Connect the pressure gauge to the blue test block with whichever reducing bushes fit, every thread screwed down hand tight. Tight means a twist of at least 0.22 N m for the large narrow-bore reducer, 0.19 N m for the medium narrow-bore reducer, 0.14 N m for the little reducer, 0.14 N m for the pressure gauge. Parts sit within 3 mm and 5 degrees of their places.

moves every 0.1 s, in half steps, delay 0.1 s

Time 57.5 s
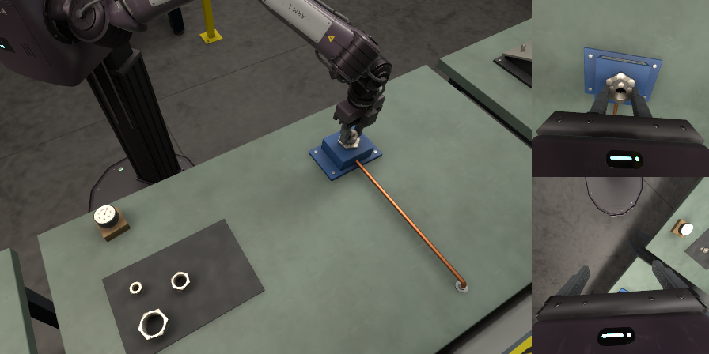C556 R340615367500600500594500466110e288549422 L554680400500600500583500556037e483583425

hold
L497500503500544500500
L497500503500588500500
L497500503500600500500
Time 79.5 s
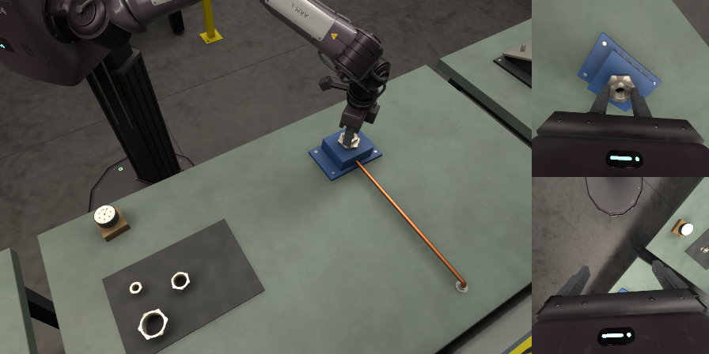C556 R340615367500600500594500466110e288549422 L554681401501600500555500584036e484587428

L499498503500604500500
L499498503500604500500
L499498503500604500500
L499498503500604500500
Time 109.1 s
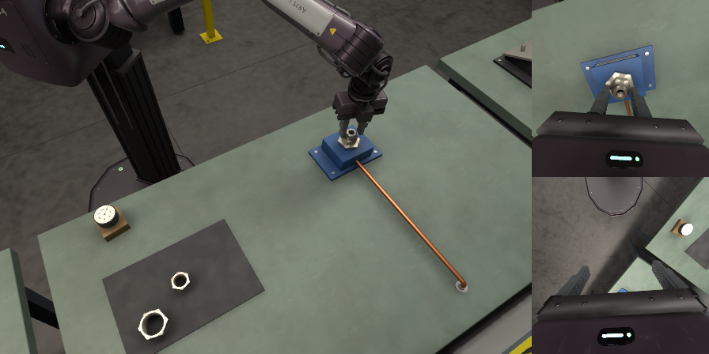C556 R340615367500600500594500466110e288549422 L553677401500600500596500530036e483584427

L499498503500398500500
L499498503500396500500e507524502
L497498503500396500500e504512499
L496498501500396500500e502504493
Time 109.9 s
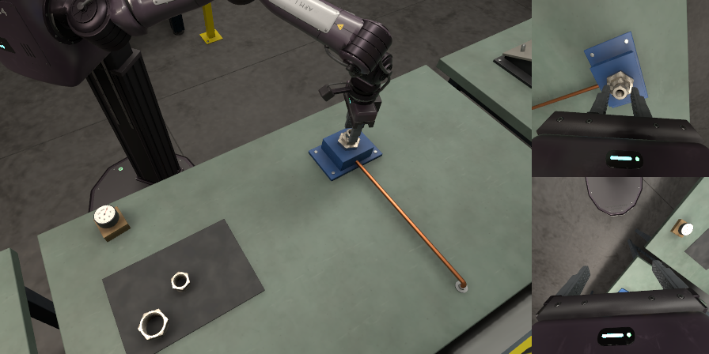C556 R340615367500600500594500466110e288549422 L553677401500600500491500600036e485591429

hold
L496498501497500499464
hold
L499498503500500500500
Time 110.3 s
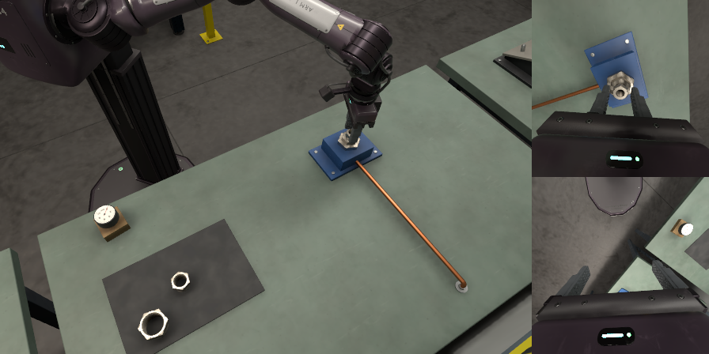C556 R340615367500600500594500466110e288549422 L553677400500600500490500599036e485591430

hold
hold
hold
L497500503500524500500
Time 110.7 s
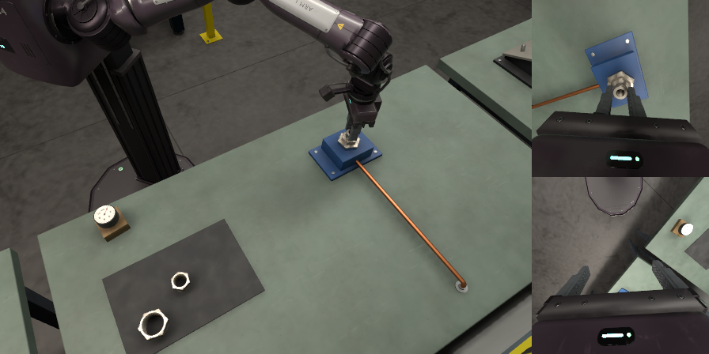C556 R340615367500600500594500466110e288549422 L553677401500600500490500599024e485591429

L497500503500568500500
L497500503500596500500
L497500503500602500500
L497500503500604500500e492470480
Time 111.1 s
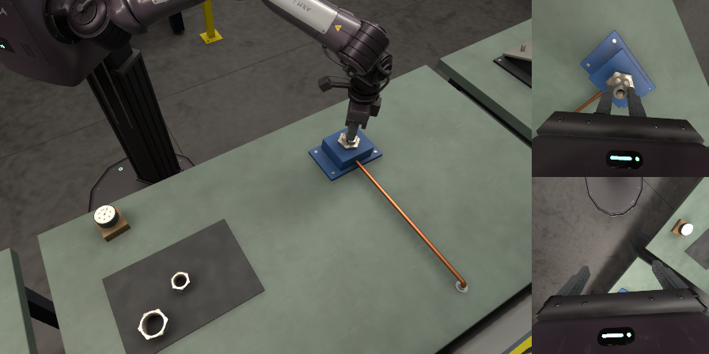C556 R340615367500600500594500466110e288549422 L553677401500600500534500594024e485588429

L497500503500604500500
L497500503500604500500
L497500503500604500500
L497500503500604500500
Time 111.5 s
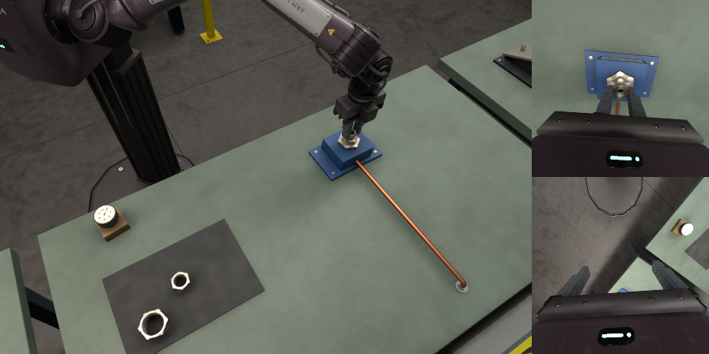C556 R340615367500600500594500466110e288549422 L553677401500600499591500541024e482581426

L497500503502604499500
L497500503500604500500
L497500503500604500500
L497500503502604499500
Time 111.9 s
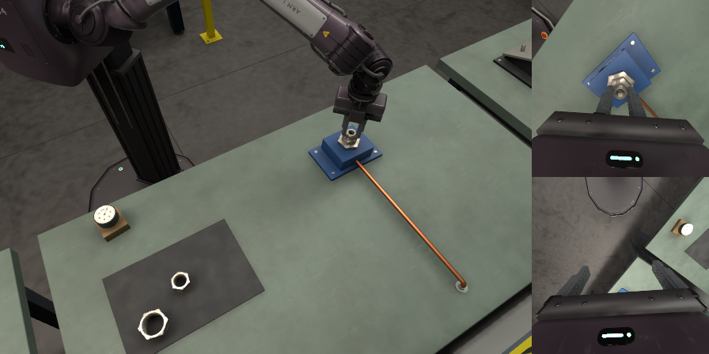C556 R340615367500600500594500466110e288549422 L553677401500600500596500472024e480577422

L497500503500602500500
L497500503500602500500
L497500503502604499500
L497498503500604500500
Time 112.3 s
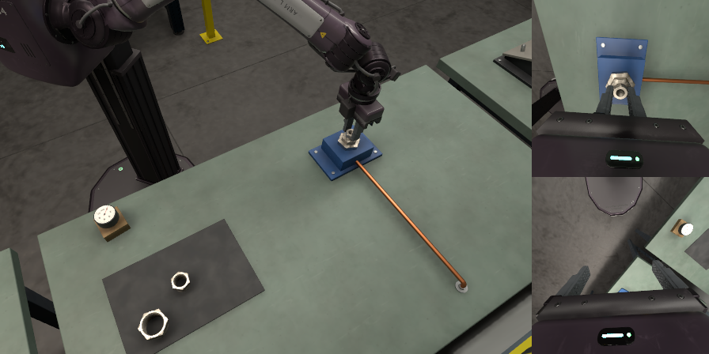C556 R340615367500600500594500466110e288549422 L553677401500600499547499412024e479574417

L497498503500604500500
L497498503500604500500
L497498503500604500500
L497498503500604500500
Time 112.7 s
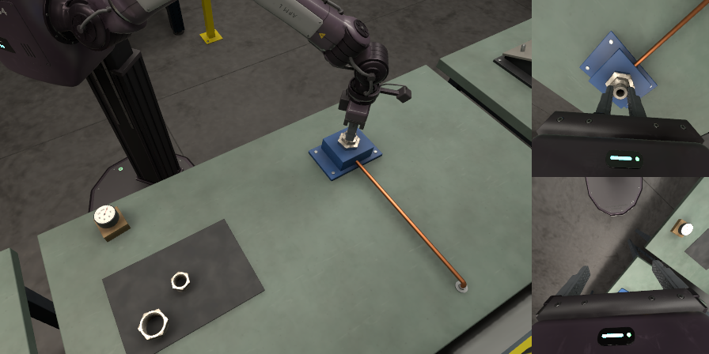C556 R340615367500600500594500466110e288549422 L553677400500600500468500405024e478573412

L497498503500604500500
L497498503500604500500
L497498503500604500500
L499498503500602500500
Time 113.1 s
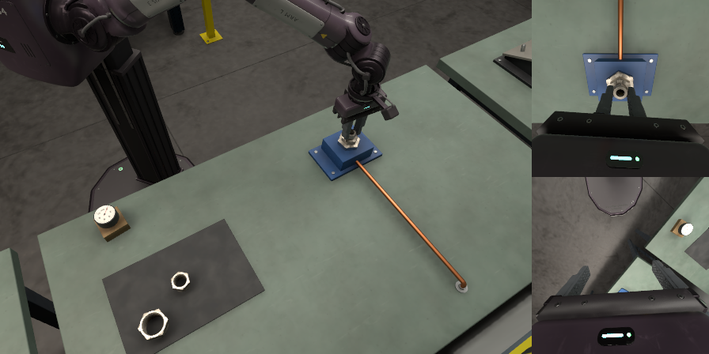C556 R340615367500600500594500466110e288549422 L553678400500600500406500467024e477574406

L499498503500604500500
L497498503500580500500
L497498503500536500500
hold
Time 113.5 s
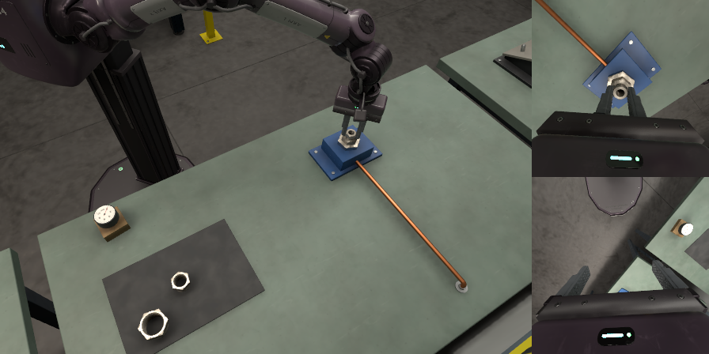C556 R340615367500600500594500466110e288549422 L553678400500600500407500538024e478578401

L497498503500500500500
hold
L497498503500498500512
hold
hold
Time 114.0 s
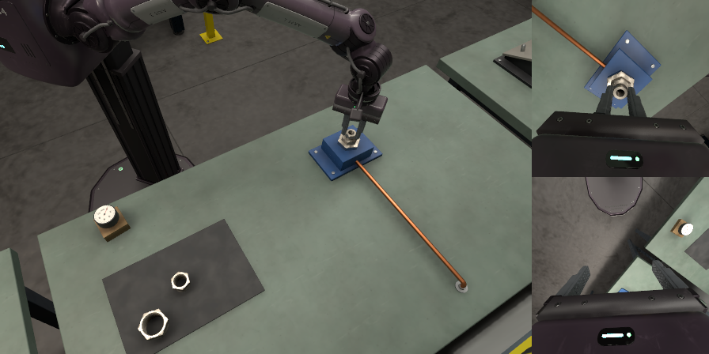C556 R340615367500600500594500466110e288549422 L553678400500600500409500542024e478578401

hold
hold
hold
L500500500500476500500
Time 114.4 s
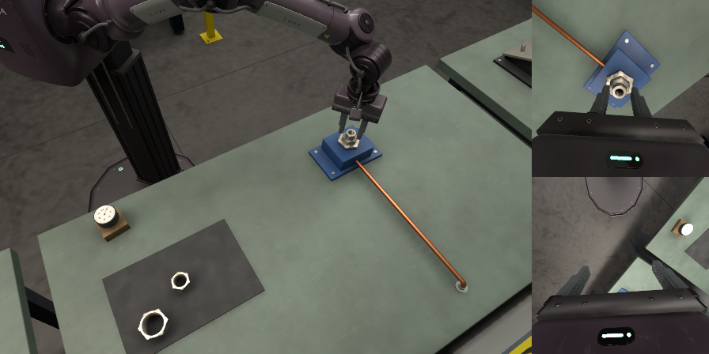C556 R340615367500600500594500466110e288549422 L553677401500600500409500541036e478578401

L501498502500434500500
L499496503499404498500
L497498503499396498500
L497498503500396500500
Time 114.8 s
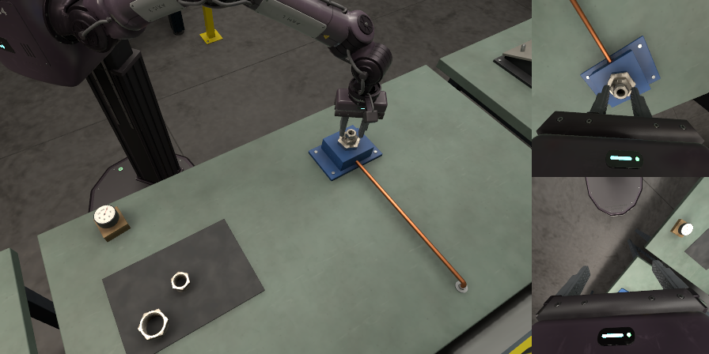C556 R340615367500600500594500466110e288549422 L554678401500600500400500498036e478576404

L498498501500398500500
L498500501500398500500
L499498503500396500500
L499498503500396500500
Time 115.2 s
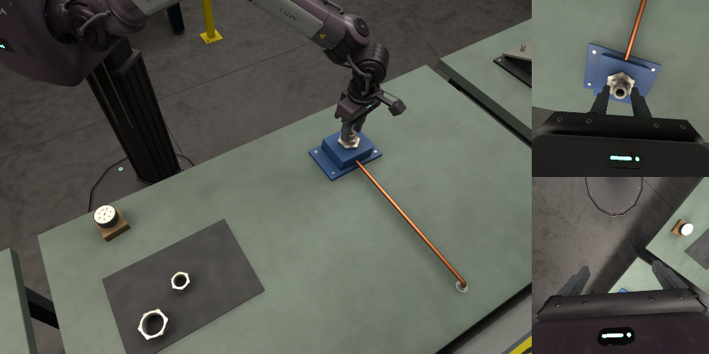C556 R340615367500600500594500466110e288549422 L553678400500600500432500427036e478573409

L499498503499398498500
L499498503500398500500
L499498503500396500500
L499498503500396500500
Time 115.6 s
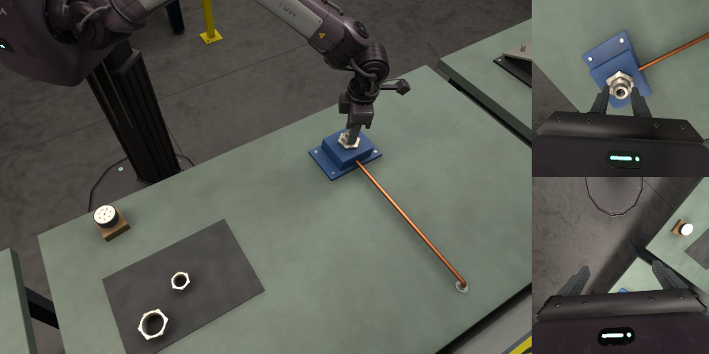C556 R340615367500600500594500466110e288549422 L553678401500600499505499400036e478573415

L499498503500398500500
L499498503500398500500
L499498503502396499500
L499498503502396499500e509516505
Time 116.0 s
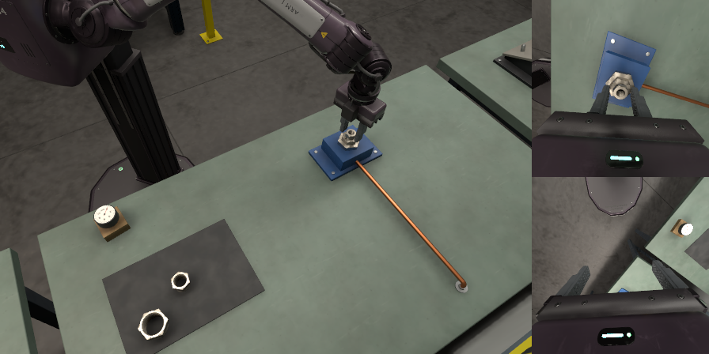C556 R340615367500600500594500466110e288549422 L553678401500600499576500435036e480576421

L496498501500398500500
L498498501500398500500
L499498503500396500500
L499500503498396501500
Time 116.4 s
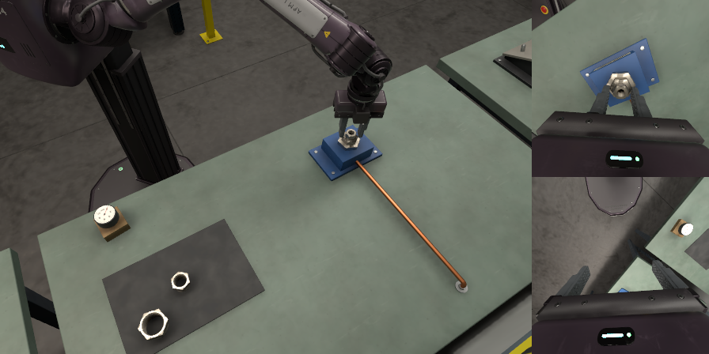C556 R340615367500600500594500466110e288549422 L553677400500600500600500510036e482579424

L499498503498398501500
L499498503500398500500
L498498501500396500500
L496498501500396500500
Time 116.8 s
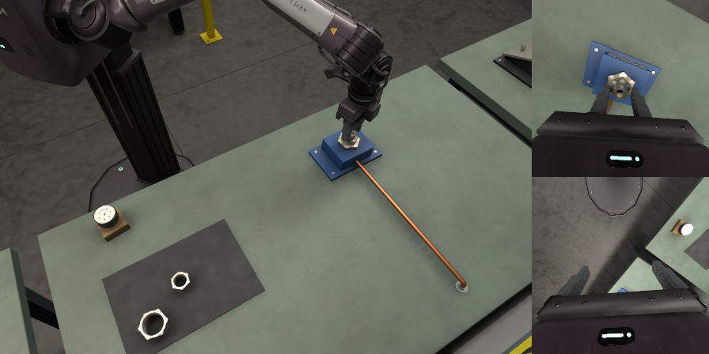C556 R340615367500600500594500466110e288549422 L553678401500600500562500578036e484585428

L497498503500398500500
L499498503500422500500
L499500503500464500500
L499500503500492500500
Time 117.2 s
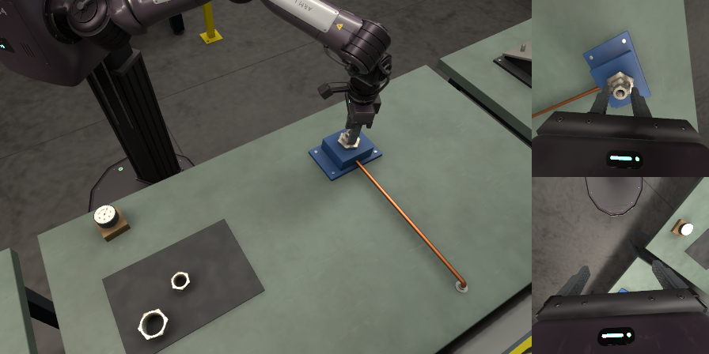C556 R340615367500600500594500466110e288549422 L553677401500600500494500600036e485591430

L497498503
hold
hold
L499498503500500500464
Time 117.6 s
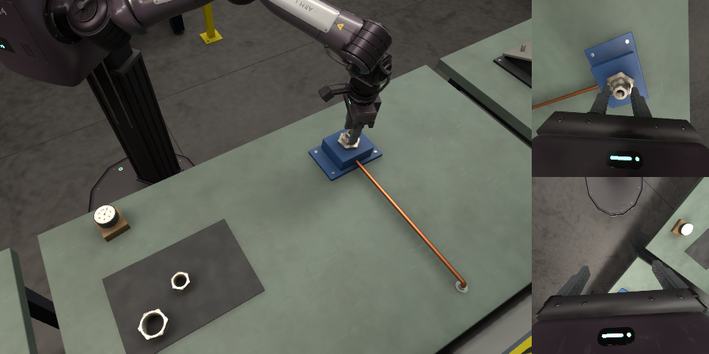C556 R340615367500600500594500466110e288549422 L553678401500600500490500600036e485591430

hold
hold
hold
hold
